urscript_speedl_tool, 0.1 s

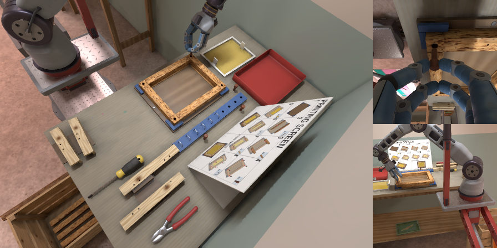R 76 587 656, -37 87 -32, 65 0 -76, 10, tips 18 -13 146, 18 13 146, -18 11 144, -18 0 143. Base. Camera 1505, 9 90 43, 100 -10 0

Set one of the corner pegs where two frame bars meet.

speedl(in_tool([0.009, -0.003, 0.015, 0.00, 0.00, 0.00]), a=5)
rq_move(255)
set_thumb([0.000, 0.000, 0.000])
set_index([0.000, 0.000, 0.000])
set_middle([0.000, 0.000, 0.000])
set_ring([0.000, 0.000, 0.000])
set_base([0.000, 0.000, 0.00])
